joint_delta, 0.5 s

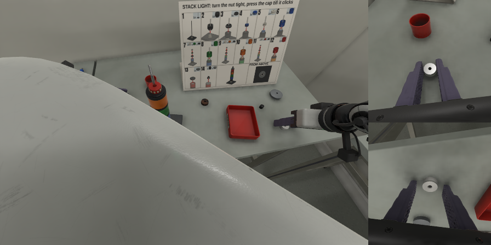R joints 49 34 -53 103 -131 83 23, 545 -121 18, 38 22 -90, -49 87 0, 50. L joints 86 128 -121 118 143 -26 -86, 304 463 21, 72 -32 -62, -40 -92 0, 25. Torso joints 315. Base. Head 35 60. Camera 125 38 467, 41 29 -87, 57 -82 0

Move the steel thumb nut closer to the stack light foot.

R500500500500500500500496 L499499501500500500501523 B500500500
